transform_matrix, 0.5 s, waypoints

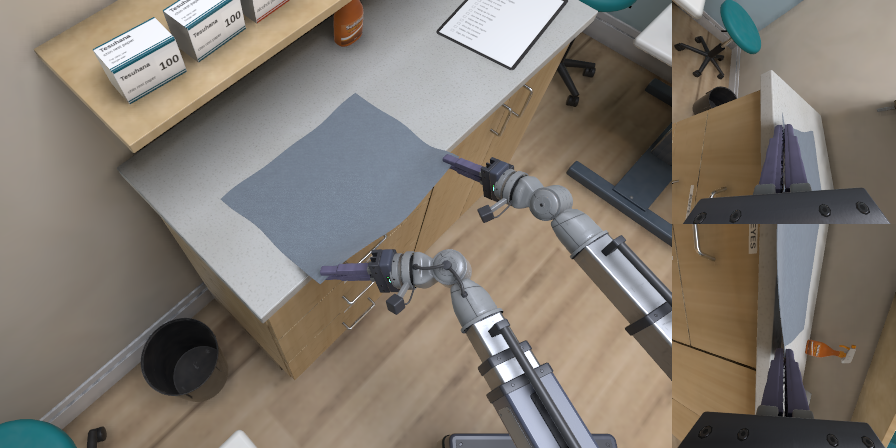R 763 316 938, 65 65 -38, 27 27 92, 2. L 505 577 939, 13 92 -38, 31 32 89, 2. Camera 130 550 1865, 46 1 -89, 0 -100 -1
right matrix: -0.709 0.269 0.652 0.763 0.706 0.271 0.655 0.316 -0.001 0.924 -0.382 0.938; gripper: 0.002
left matrix: -0.941 0.314 0.127 0.505 0.231 0.322 0.918 0.577 0.248 0.893 -0.376 0.939; gripper: 0.002

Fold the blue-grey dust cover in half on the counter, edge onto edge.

right matrix: -0.709 0.155 0.688 0.740 0.705 0.159 0.691 0.289 -0.002 0.975 -0.221 0.978; gripper: 0.000
left matrix: -0.970 0.176 0.169 0.477 0.201 0.186 0.962 0.553 0.138 0.967 -0.215 0.978; gripper: 0.000
